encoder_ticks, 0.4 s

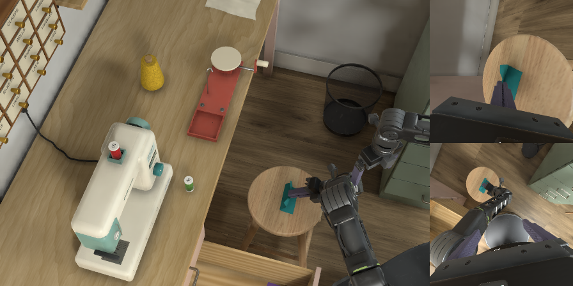R joints -47 12 -10 100 -14 81 42, 391 -17 940, 0 0 -100, 0 -100 0, 110. L joints -14 88 9 77 -105 67 55, 606 73 490, 52 53 -67, -47 -48 -74, 2. Torso joints 376. Camera -106 743 2458, 46 -23 -86, -48 -88 -2
1508,2188,1939,3187,1890,2966,2522,110,1893,3044,2155,2922,855,2814,2673,2,376

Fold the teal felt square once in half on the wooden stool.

1508,2187,1939,3185,1890,2968,2522,110,1873,3151,2168,2849,784,2924,2722,16,374
